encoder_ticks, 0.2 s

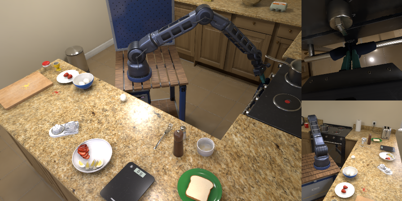R joints -86 58 -7 77 -32 25 65, 339 861 788, 36 36 -86, 71 -70 0, 5. Camera 1718 -60 1965, -75 2 -67, 10 99 -8
1066,2710,1968,2919,1687,2327,2790,5

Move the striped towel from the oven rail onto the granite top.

1061,2692,1967,2936,1688,2330,2791,6
